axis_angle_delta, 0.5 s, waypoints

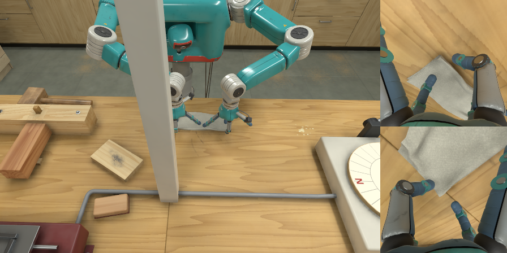R 453 5 879, 0 -1 -100, 100 3 0, 41, tips 0 -27 123, 95 0 110, 0 27 123, -96 0 109. L 459 214 881, 0 0 -100, 100 3 0, 39, tips 0 26 123, 96 0 108, 0 -26 123, -92 0 112. Camera 1118 84 1642, -65 -2 -76, -3 100 0

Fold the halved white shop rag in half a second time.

right position: -0.6 1.8 3.4; rotation: 0.00 0.01 1.00 16.1; gripper: 4.2; thumb: 0.0 -0.1 0.0; index: 0.1 0.0 -0.1; middle: 0.0 0.0 0.0; ring: -0.1 0.0 -0.1
left position: -0.4 1.6 5.7; gripper: 3.8; thumb: 0.0 -0.1 0.0; index: 0.0 0.0 0.0; middle: 0.0 0.0 0.0; ring: -0.4 0.0 -0.3
